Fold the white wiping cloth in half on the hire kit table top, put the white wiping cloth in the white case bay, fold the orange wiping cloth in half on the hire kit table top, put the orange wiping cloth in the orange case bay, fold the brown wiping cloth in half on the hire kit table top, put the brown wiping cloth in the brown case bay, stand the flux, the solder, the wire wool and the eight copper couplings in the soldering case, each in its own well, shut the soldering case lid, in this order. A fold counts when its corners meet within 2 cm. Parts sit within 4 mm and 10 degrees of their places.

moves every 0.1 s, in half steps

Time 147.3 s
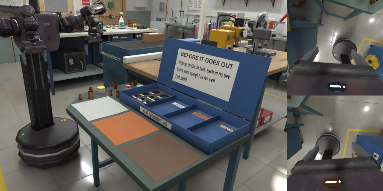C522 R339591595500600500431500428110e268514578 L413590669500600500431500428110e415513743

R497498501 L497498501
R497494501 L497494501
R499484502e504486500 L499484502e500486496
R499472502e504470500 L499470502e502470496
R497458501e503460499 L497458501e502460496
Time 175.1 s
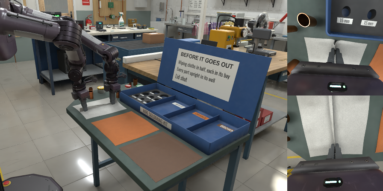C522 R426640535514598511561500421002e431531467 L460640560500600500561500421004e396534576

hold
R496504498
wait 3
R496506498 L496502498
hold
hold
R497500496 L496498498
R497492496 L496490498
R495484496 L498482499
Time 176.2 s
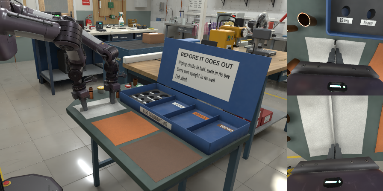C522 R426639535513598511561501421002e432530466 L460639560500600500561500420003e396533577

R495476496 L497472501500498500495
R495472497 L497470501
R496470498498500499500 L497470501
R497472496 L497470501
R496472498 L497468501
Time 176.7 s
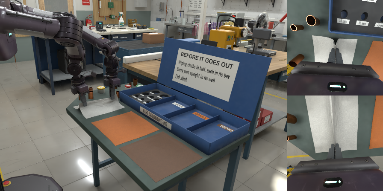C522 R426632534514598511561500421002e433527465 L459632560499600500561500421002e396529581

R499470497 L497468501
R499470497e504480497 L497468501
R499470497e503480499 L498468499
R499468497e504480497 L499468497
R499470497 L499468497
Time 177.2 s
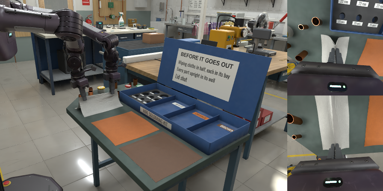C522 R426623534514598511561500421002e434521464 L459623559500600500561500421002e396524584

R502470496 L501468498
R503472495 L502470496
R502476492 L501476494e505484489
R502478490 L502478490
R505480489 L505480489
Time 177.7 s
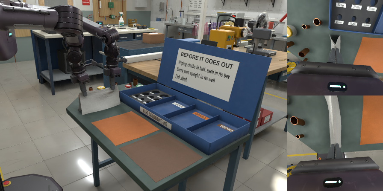C522 R427617533514598510561500421002e435517461 L461616558500600500561500421002e396520584

R509484486 L508484488
R510486483 L512484484
R512486479 L515486478
R516488476 L516488475
R512492479 L512492479
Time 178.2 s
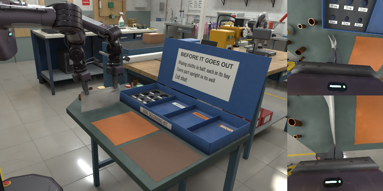C522 R431613528514598511561500421002e436515455 L465613553499600500561500421002e399519577

R508494484 L509494486
R504496491 L503496493
hold
hold
hold
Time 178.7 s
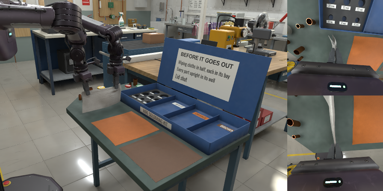C522 R433613526514598510561500421002e436514453 L466613551499600500561500421002e399519574

R495502502 L495504502
R492508503498500499500 L493510506499500497500
R488512506496500498500 L491514509497502496500
R487514509495500496500 L490514513495502496500
R485516513495500496500 L487516514495500496500
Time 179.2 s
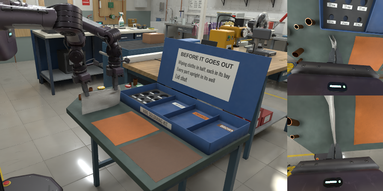C522 R431616528516598508561496421002e435516457 L465616553502600497560497420002e398520579

R485516513 L486516516495498496500
R485514513496500498500 L487514514495500496500
R485514513495500497500 L487512514495500496500
R483514512495500496500e491504538 L486512516495500496500
R483514512495500496500 L485512517495500496500
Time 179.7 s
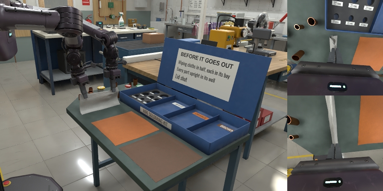C522 R427620532519598505561492421002e433518466 L461620557505600493561491421002e394523588

R483512512495500497500 L488512516495500496500
R483512512495500497500 L489514515495500496500
R486516511495500497500 L489514515495500496500e490506517
R487516509495500497500 L490514515e490504513
R486514511495500496500 L489514515497500496500e490508513
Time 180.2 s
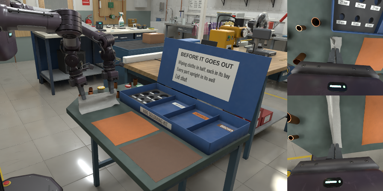C522 R425624536522598500560486421002e430521474 L458625561508599489560487421002e390524594

R484516510 L489516515495500496500e485510517
R483516512496500498500 L490516513495500496500
R486518511495500497500 L489518515497500496500
R488516512495500497500 L491516514495500496500
R487516509497500496500 L490516513495498496500
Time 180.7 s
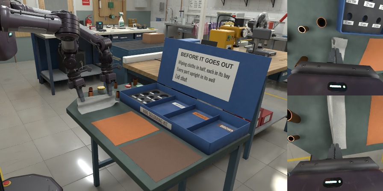C522 R422629540525597496560482422002e426525482 L455630565511598485560481422002e386527600

R485518508497500496500 L490514513497500496500
R484518510496500498500 L490514513497500496500
R486516511496500498500 L490516513497500496500
R486516511496500498500 L490516513497500496500
R486516511496500498500 L490516513498500495500
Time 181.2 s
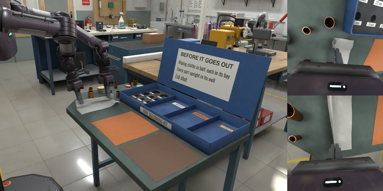C522 R419634544527596493559478422002e421529489 L452634569513597482559478422002e382530604

R486516511496500498500e480522519 L489516515497500496500
R487516509497500496500e479528517 L489516515497500496500
R489516510497500496500e478530514 L490516513497500496500
R489514508e481526511 L491512509
R489510504e488518507 L493508506
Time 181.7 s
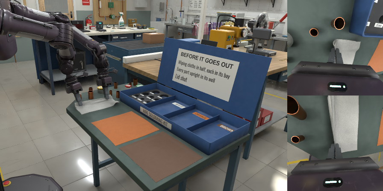C522 R416638547529595491558475423002e416535493 L450638572515597479559474423002e378532607

R494504499e493510506
Re496506503
hold
hold
R499498497500500500500 L498498499500500500500
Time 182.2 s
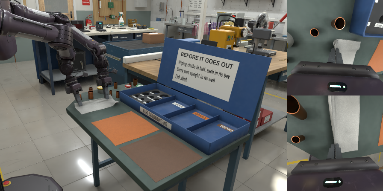C522 R416639547529595491558475423002e415536493 L450638573515597479558474423002e378532607

hold
L499500497
hold
hold
R499498497 L499498497
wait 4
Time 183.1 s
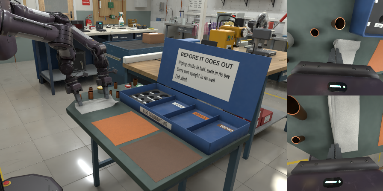C522 R416639547529595491558475423002e416536493 L450638573515597479558474423002e378532607

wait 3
R497498496500500500515 L498502499500500500515
R494498495497500501507 L498504499501498498507
L498504499
R495496497499498502512 L498504499500498500512
hold
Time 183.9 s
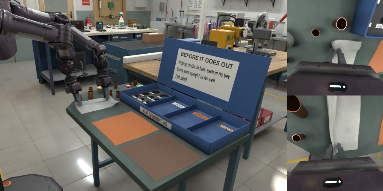C522 R416638547529595490559474424009e415536493 L450639573516597479559474424010e377532607

R499494497500500500505 L497498496500500500505
R497494496
R498492499500500500509 L497496501500500500509
R497494501 L497494501
R497494501502500501509 L496494503502500501508
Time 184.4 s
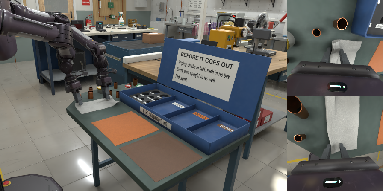C522 R415637547528595490559474424036e415536493 L449638573516597479559474424036e377532607

R497494501504500502500 L495492502504500502500
R497494501504500502500 L494492499505500503503
R496492500505500503500 L496490500506500505500
R496488500508500506500 L496488498506500505500
R498484499509500509500 L498484499510500507500
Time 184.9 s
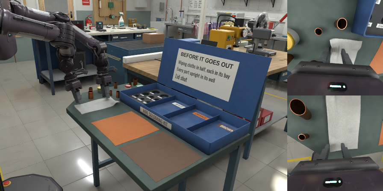C522 R415635548525597495560481422038e418534490 L448636574512598485560481423040e378530607

R498478499513500510505 L498480499513500510500
R498474499515500511500 L498474499516500512500
R496472498516500512500 L498472499516500512500
R496476500515500511500 L498476499515500511500
R498482499512500508497 L496482498512500508500
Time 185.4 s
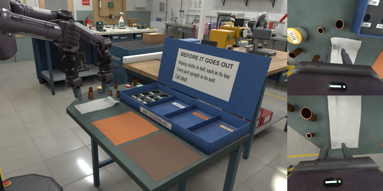C522 R414629549514599508561498421043e426532480 L449630574501600498561498421040e385526600

R498490499 L496490498
L496496498502500501500
R496498498500500500507
L498498499
hold
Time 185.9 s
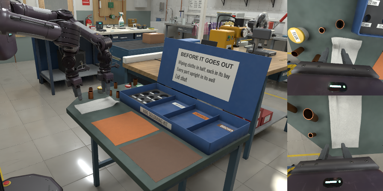C522 R414628549514599510561499421040e427532477 L448629575500600500561500421040e386526599

hold
hold
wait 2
R498504499 L496502498
R499510497500502500503 L497508496500500500503
R499516497 L497514496
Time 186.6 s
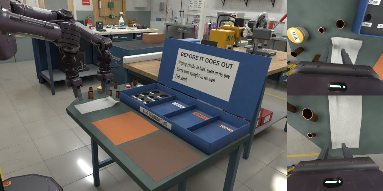C522 R414629549514599510561499421043e427532478 L448630574500600500561499421040e386526599

R500520496498500499494 L498516495498500499497
R500522496499500497500 L500518496
R499522497e494506508 L501516498498500499493
R499522497 L499516497
R499520497498500499500 L499516497499500497500
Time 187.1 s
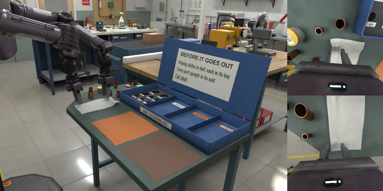C522 R414635548515599509561498420037e425535479 L449636574501600498561498421036e387529597

R499516497 L499514497
R499510497 L498508499
R499506497501500498500 L496504498
R499502497501500498503
hold
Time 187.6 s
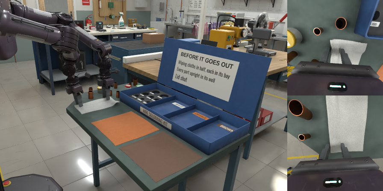C522 R414638548516598508561497420037e424536480 L449638574502600498561497421036e386531597

hold
hold
R499498497500500500497
hold
hold
R499498497500500500506 L499498497
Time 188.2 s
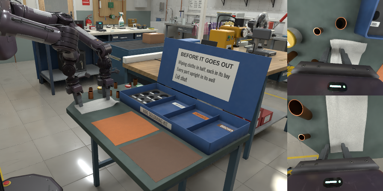C522 R415638548516598508561497421037e424536480 L449638574502600498561497421036e386531597

R499500497 L499500497
R499502497 L497502496
R498504499 L497502496
R498502499 L499502497
R499502497 L498502499
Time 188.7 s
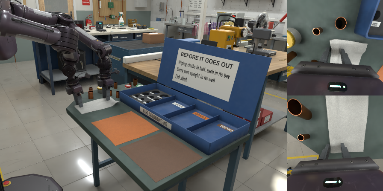C522 R415639548516598508561497421036e424537480 L449639574502600498561497421036e387531597

L496502498
hold
hold
hold
R499500497500500500496 L499498497500502500496
R502500496 L502500496
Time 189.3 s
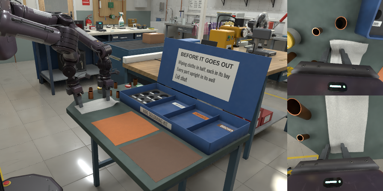C522 R415640548515598508561497421036e424537480 L449640574502600498561497421036e387532596

R502502496500500500492 L503500495500500500492
R503502495 L501500494
R501502494500500500496 L501498494500500500488
R503502493 L500498496
R503502493500500500496 L501500494500500500496
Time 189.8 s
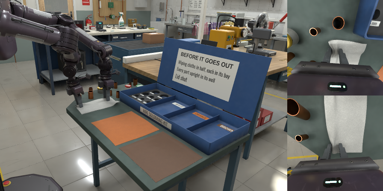C522 R416640548515599508561497420020e424537480 L449640573501600497561497421020e387532595

R503502493 L501502494
R503502493500500500496 L501502494501500498496
L501504494
R501502494501500498496 L501504494500500500496
R503502493 L502502492
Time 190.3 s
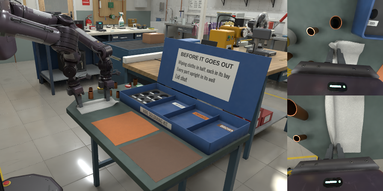C522 R416640547516598508560496420012e425537479 L450640572502600497561497421012e388533594

R503504493502500501497 L501502494500500500497
R503502493 L501502494
R502502492500500500497 L500502496500500500497
R504502491 L501502494
R502504492 L501502494
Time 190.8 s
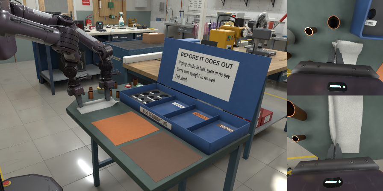C522 R417640546516598509560497420004e426537477 L451640571502600497561497421004e388533593

R502502490 L501502494
L501502494
R502504492
R501504494 L501502494500500500500
hold
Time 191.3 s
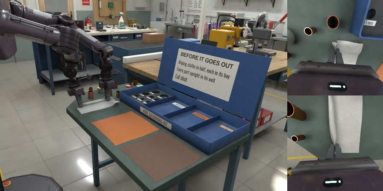C522 R417640546516598509560498420004e426537476 L451640571502600498561497421004e389533593

hold
hold
R502496492 L501494494
R502488490 L502486492500500500500
R504476491 L504474491
R505466489 L505464489
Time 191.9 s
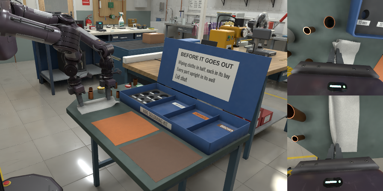C522 R419636544516598508560497420004e427535475 L452637569502600497561497421004e389532593

R506464487 L505462489
R508464488501500503500 L504464486502500501500
R509466486 L505464485
R510466485 L508466484
R511466485 L510466485503500499500
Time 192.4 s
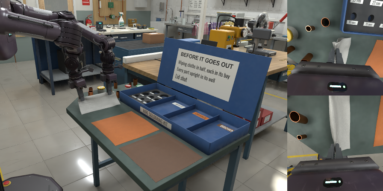C522 R421627541514599509560498420004e430531470 L455627566501600498561498421004e390527592

R511468485501498498500e511478481 L510464483
R510468483503498499500e511474481 L510464483503500499500
R511468481503500499500e511476476 L510466483503500499500
R512468479504500497500e509484471 L511466481503500499500
R512468479504500497500 L511466481504500497500
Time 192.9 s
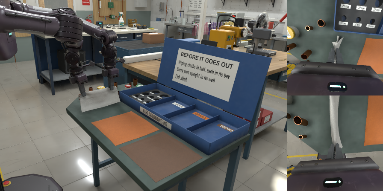C522 R425618536516598512561499421004e433524463 L458618562503600501561499421004e393523590

R511468481 L510466483
R510466483501500498500 L510468485504500497500
R511464485504500497500 L510468485
R509466486504500497500 L510468485503500499500
R512468488502500496500 L512466488502500496500e513478482
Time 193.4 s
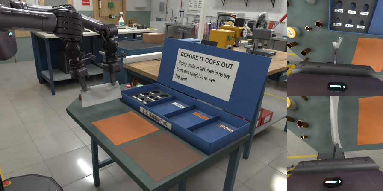C522 R428609532518597514561500421004e435520456 L462609557505600503561500421004e395519586

R516468490 L514464493502500496500
R517466492501500498500 L517464497504500497500
R518466495502500496500 L517466497
R519468498502500496500 L519466498502500496500
R520468500504500497500 L520466500
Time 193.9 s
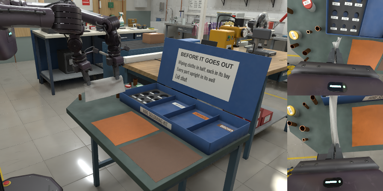C522 R434600531521597516561500421004e436515452 L468600557508600505561500421004e397513583

R517474501 L515472501
R511480501e500484500 L509482500503500499500
L503490499
L497494501501500498500
hold
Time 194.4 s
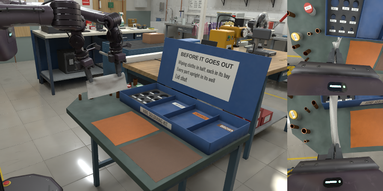C522 R436597531521596516561500421004e436512451 L470596557508599506561500421004e397511581

R498498499
hold
hold
hold
hold
hold
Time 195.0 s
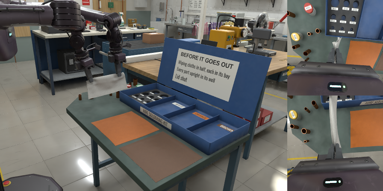C522 R437597531521596516561500421004e436512451 L470596557509599506561500421004e397511581

hold
hold
hold
hold
hold
hold
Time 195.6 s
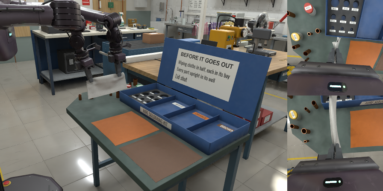C522 R437597531521596516561500421004e436512451 L470596557509599506561500421004e397511581

B504498500
B509496500
B515493500
B521490499
B526488499
